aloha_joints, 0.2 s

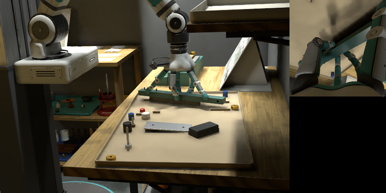R joints 2 27 114 0 39 -75, 543 -15 36, 0 0 -100, 29 96 0, 36, tips 0 -26 147, 112 -36 130, 14 20 147, -16 22 147, -110 -35 132. Torso joints 563. Base. Camera 762 -1355 438, -24 93 -29, 97 23 -6
[0.031, 0.471, 1.986, -0.003, 0.679, -1.301, 0.23, 0.000, -0.026, 0.147, 0.112, -0.036, 0.130, 0.014, 0.020, 0.147, -0.016, 0.022, 0.147, -0.110, -0.035, 0.132, 0.563, 0.000, 0.000, 0.000]

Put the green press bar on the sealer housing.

[0.031, 0.470, 1.986, -0.003, 0.679, -1.301, 0.17, 0.000, -0.021, 0.147, 0.114, -0.037, 0.129, 0.011, 0.015, 0.147, -0.013, 0.018, 0.147, -0.113, -0.037, 0.128, 0.563, 0.000, 0.000, 0.000]
